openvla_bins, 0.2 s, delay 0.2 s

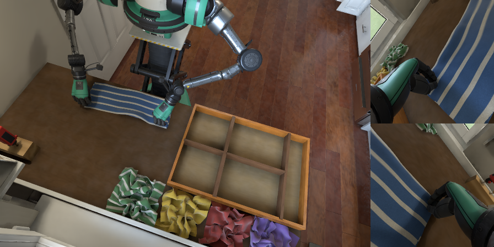R -504 -116 1180, -8 45 89, 4 89 -45, 1, tips 16 38 124, 20 53 125, 4 54 125, -13 50 121, -28 52 109. L -129 -23 1161, -6 46 89, 74 -58 35, 2, tips 15 -38 124, 21 -54 125, 4 -55 125, -13 -51 122, -28 -53 109. Base. Camera 1764, 7 -47 -88

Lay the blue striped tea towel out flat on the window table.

123 140 122 128 128 128 8 128 128 128 128 128 128 128 128 128 128 128 128 128 128 128 125 135 124 128 128 128 10 128 128 128 128 128 128 128 128 128 128 128 128 128 128 128 128 128 128
